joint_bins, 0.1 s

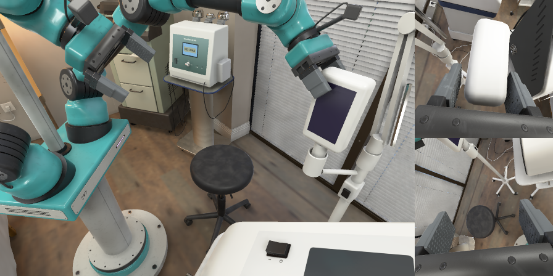R joints -15 -9 121 134 -29 65, 448 -188 1226, 75 7 -66, -26 -88 -39, 94. L joints -27 54 49 4 39 152, 838 -100 1169, 52 -56 -64, -73 -68 0, 61. Camera 644 -579 1393, -12 77 -62, 99 13 -4

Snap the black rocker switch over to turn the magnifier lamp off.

129 131 129 119 133 133 255 128 125 133 128 126 127 255
